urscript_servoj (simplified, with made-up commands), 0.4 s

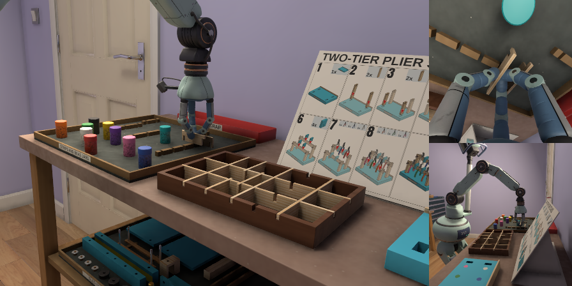R joints -16 35 87 -3 49 0, 518 153 44, 0 0 -100, 95 31 0, 0, tips 0 -10 147, 5 5 145, -5 5 144. Torso joints 230. Base. Camera 84 -712 280, 48 84 -26, 87 -49 4
servoj([-0.2777, 0.6090, 1.5174, -0.0600, 0.8535, -0.0004])
rq_move(254)
set_thumb([0.000, -0.010, 0.147])
set_index([0.005, 0.005, 0.145])
set_middle([-0.005, 0.005, 0.144])
set_torso([0.230])
set_base([0.000, 0.000, 0.0000])

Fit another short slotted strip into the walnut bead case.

servoj([-0.2576, 0.5405, 1.5073, -0.0519, 0.9297, -0.0714])
rq_move(217)
set_thumb([0.000, 0.015, 0.131])
set_index([-0.019, -0.011, 0.124])
set_middle([0.018, -0.010, 0.126])
